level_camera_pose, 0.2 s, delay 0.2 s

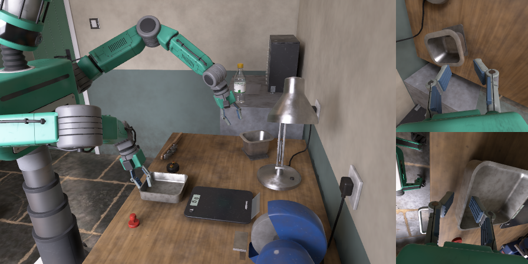R -222 614 898, 32 95 -8, 92 -32 -20, 32. L 139 462 1141, 38 92 9, -89 39 -22, 44. Base. Camera 642, -1 41 91, 100 4 0
R445653474532595492592468480032 L535616535538592509411539478044 B500500500

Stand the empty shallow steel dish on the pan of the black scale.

R445654474532595493592468480000
